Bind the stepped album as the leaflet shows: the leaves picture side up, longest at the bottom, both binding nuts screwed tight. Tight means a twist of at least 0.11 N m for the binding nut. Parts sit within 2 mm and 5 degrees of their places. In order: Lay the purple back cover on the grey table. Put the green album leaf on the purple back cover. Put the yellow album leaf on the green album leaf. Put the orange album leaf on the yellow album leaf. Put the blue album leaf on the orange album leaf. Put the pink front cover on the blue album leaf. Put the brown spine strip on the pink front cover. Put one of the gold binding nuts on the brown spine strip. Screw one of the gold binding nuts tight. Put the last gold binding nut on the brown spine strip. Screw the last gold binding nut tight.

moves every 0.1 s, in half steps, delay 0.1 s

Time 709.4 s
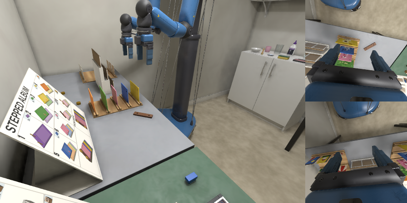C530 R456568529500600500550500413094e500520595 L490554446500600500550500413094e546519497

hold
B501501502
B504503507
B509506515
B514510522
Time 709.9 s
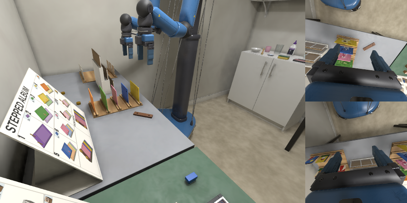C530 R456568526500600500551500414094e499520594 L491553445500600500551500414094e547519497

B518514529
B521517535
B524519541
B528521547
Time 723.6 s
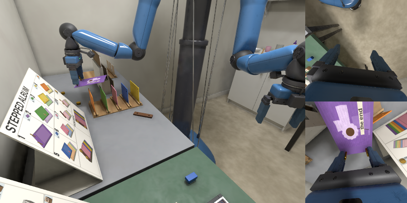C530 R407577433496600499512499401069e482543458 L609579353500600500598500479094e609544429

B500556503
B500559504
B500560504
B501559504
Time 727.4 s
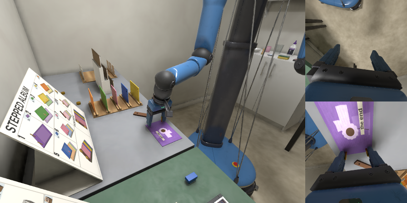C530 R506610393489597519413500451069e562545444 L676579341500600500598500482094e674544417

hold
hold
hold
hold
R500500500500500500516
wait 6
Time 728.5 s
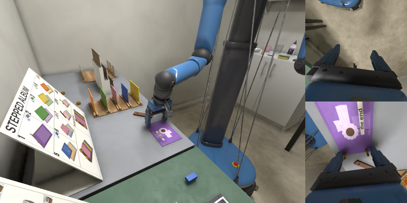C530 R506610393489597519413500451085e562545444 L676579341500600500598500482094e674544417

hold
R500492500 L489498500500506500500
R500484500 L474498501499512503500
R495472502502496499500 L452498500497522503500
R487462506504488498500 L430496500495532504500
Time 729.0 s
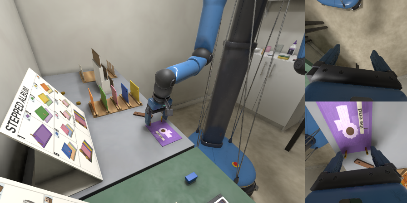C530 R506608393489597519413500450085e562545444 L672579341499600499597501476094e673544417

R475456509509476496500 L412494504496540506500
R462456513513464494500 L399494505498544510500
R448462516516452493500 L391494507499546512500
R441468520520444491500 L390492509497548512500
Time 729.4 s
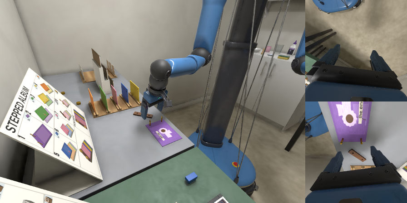C530 R499598396487596524426507433085e560545442 L652577341493600498585505447094e671544417

R439470521518442487500 L389490512499548513500
R439472521515440485460 L390490514502548514500
R439472521514440483460 L391490516503546516500
R439474521511440480460 L391488516503546516500
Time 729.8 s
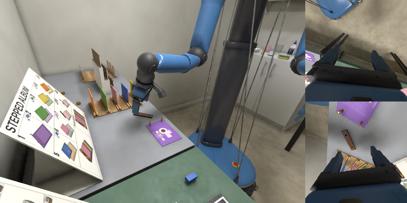C530 R485592400485594530464523409085e554544437 L628576344484599502559512420094e667544413

R437476521505440478500 L391484516503548516500
R437476521501438478500 L392484518503550516500
R437478521497438479460 L394484519503550516500
R438480523496438480471 L394482519503550516500
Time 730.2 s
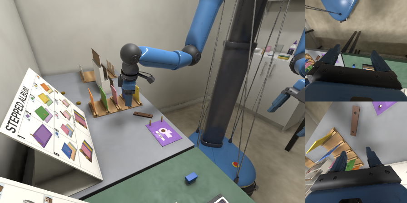C530 R472587405488596526513527405052e545541434 L604573348475596512524518405094e659541406

R440480527494438481500 L395482520500550515500
R441480529493438484500 L395482520500550515500
R441484530495438485500 L395484520498548514500
R447486533495438485500 L396484522497546512500
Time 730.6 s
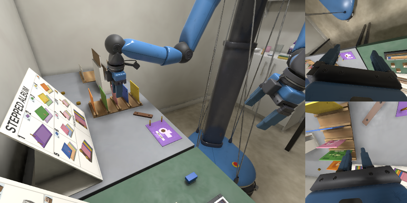C530 R458582411491598516558518421030e536538435 L581569352472593523485519403094e648536399

R451488533496438486500 L396482522497544512500
R456492533497436488500 L398482521495540513500
R459496531498436490500 L402482522495536513500
R465498529498436490500 L411482522496532511500
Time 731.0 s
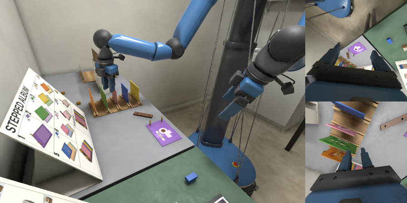C530 R447581418496599510590508457030e526534436 L558566357472591529453513413094e634528393

R469498529496436491500 L428484519495524509500
R471500528495436494500 L443486514496518506500
R473502527495436494500 L465490509498512505500
R474502525493436494500 L481494506
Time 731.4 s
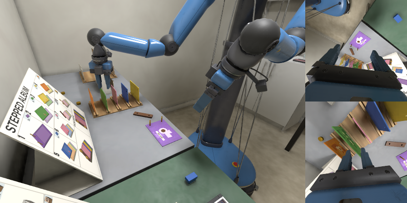C530 R440581424498600506600501505030e519531438 L543562361473591532437509423094e622519391

R477502521494444496500 L492498501
R482502519495454498500
R489500514496466500500
R493500510498480501500 L502500499500502500500
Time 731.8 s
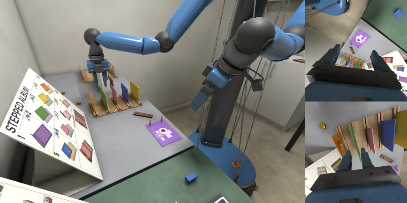C530 R435581428500600501590500543030e514528441 L541562361472591532437508423094e621517391

R497500503500490500500
hold
hold
hold
hold
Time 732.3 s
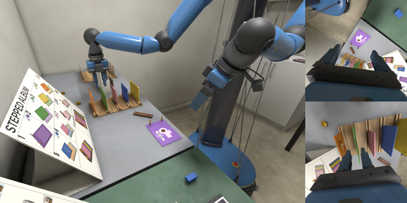C530 R435582429500600500587500549030e513527442 L541562361473591532436508424094e621517390

R503508501
R503518501
R504530500498502501500
R504536498
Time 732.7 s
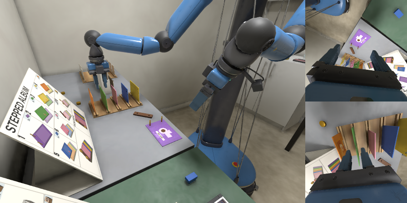C530 R435584429500600500587500549030e514528442 L541562361473591532436508424094e621517390

R502532499
R500520500
R500510500
hold
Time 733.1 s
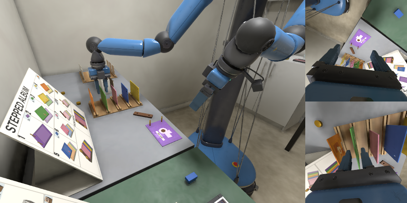C530 R435590429500600500588500548030e514528442 L541562361473591532436508424094e621517390

hold
R500498500500500500470
hold
hold
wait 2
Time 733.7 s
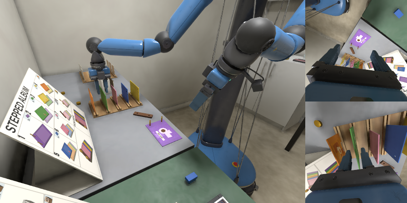C530 R435591429500600500588500548025e514528442 L541562361473591532436508424094e621517390

hold
hold
hold
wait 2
R500492500
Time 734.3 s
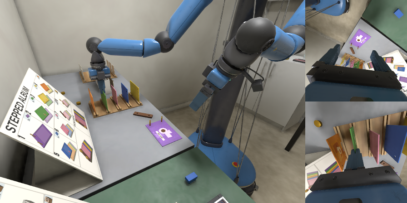C530 R435591429500600500588500548002e514528442 L541562361473591532436508424094e621517390

R502480499503498501500
R504468498507496501500
R505460498516494502500
R506454495529488507500
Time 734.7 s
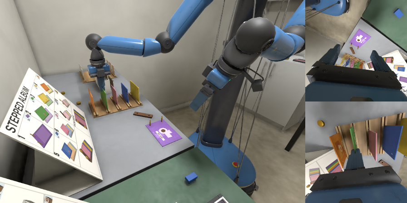C530 R436586429499600504587499550002e515528441 L541562361473591532436508424094e621517390

R508450488542482510500
R510448483550478515500
R511448480556476519500
R514450478557476525500
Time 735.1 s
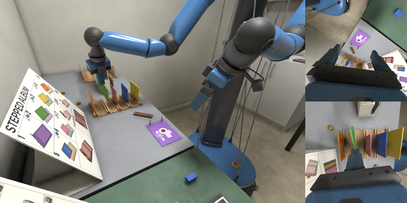C530 R437575426487593535579489560002e519530434 L541562361473591532436508424094e621517390

R515448474554474528500
R521452473553470531500 L501498502
R527456473551468532500
R537466470551468530500
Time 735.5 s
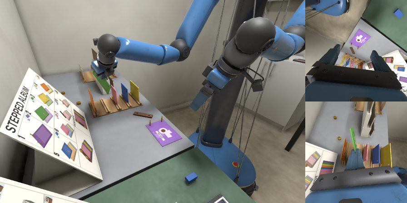C530 R442564420458566562569479569002e530534427 L541562361473591532436508424094e621517390

R545474469552466527500
R557484470554464524500
R568494470553464520500
R578504469554462518500
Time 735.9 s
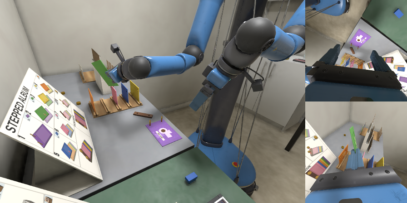C530 R453559413431529566556462574002e547541430 L541562361473591532436508424094e621517390

R585514471555462515500
R590524471556462512500
R593530472554462509500
R593538472553460507500
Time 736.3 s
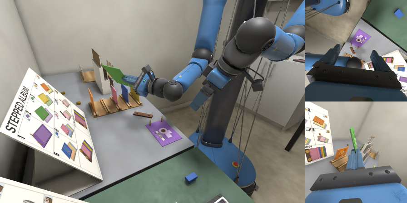C530 R472562406413497548540438568002e562545442 L541562361473591532436508424094e621517390

R592546470553458505500
R590554466551456501500
R586560466549456498500
R582566463549454496500
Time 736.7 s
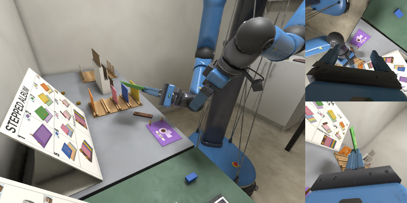C530 R492572399403481513523416549002e570545457 L541562361473591532436508424094e621517390

R579570461548452494500
R577574461547454492500
R573576463546456490500
R560574469539462489500
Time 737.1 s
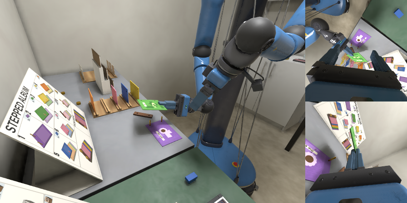C530 R510587390404487473507402521002e568544467 L541562361473591532436508424094e621517390

R549568476529468491500
R534558487522478495500
R519544494514488496500
R509528496
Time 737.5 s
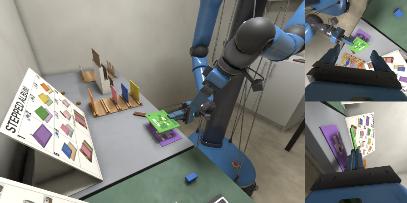C530 R520600386412499452500400502002e565543469 L541562361473591532436508424094e621517390

R502514499
R500506500
hold
hold
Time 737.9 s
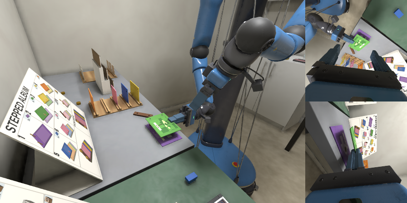C530 R520603385412500452499400500002e565544467 L541562361473591532436508424094e621517390

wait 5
R500502500500498500500
R500506500
R501508502
R500510500
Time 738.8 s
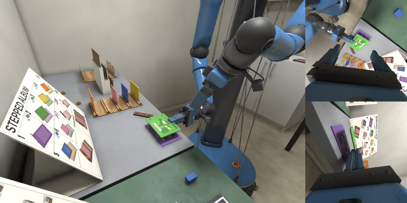C530 R520604385413501451499400500002e565544467 L541562361473591532436508424094e621517390

R500514500
R500514500
R500510500
R500506500
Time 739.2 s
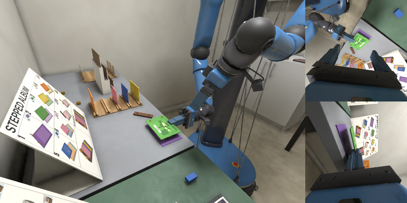C530 R520607385413500451499400500002e566544464 L541562361473591532436508424094e621517390

hold
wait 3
R500498500500500500515
R500498500500500500510
hold
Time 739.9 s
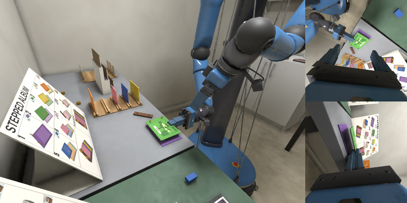C530 R520608385413501451499400500002e566544463 L541562361473591532436508424094e621517390

R501500502
hold
hold
hold
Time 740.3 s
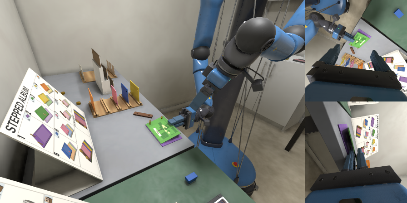C530 R520608386413501451499400500012e566544464 L541562361473591532436508424094e621517390

hold
R505500498
R514500496
R523498497
R532496499
R537490503
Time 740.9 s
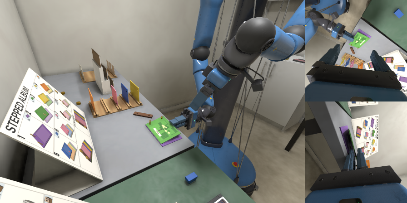C530 R523608385413501451499400500012e565545463 L541562361473591532436508424094e621517390

R534480511497504499500
R517464523492510497500
R497454532484518494500
R474450540475530489500
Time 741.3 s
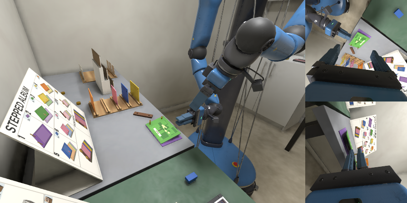C530 R530603388411500454498400503012e561544465 L541562361473591532436508424094e621517390

R457450546467540486500
R448456550465546485500
R445464553462552484500
R446470555462554484500
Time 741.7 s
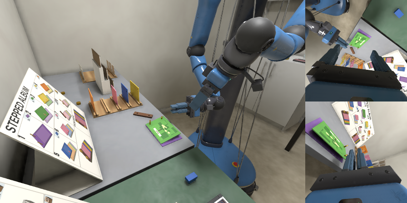C530 R521593397402503480492404526012e561543471 L541562361473591532436508424094e621517390

R447474554462554484518
R448480556464554483500
R451482557464556483500
R453484556464556483500
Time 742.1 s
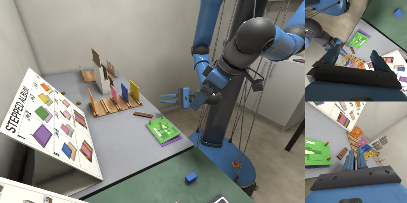C530 R509587409403516518496417555012e568543471 L541562361473591532436508424094e621517390

R454484553464556483500
R456484553464554483500
R457484550464552483500
R456482548461552482500
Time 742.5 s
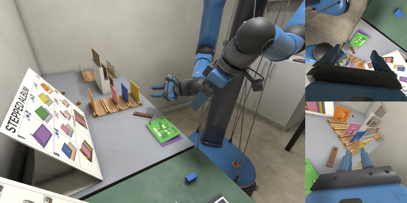C530 R499584422421538548514434574030e573544466 L541562361473591532436508424094e621517390

R458482547460552483500
R459484547458550484500
R460484544457548482500
R463486540455546483500
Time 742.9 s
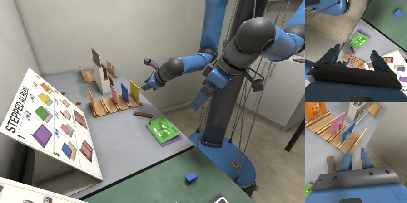C530 R490580432450564558537455581030e573545457 L541562361473591532436508424094e621517390

R464490538453546484500
R468496536451544484500
R470502535452544486500
R472506535452544486500
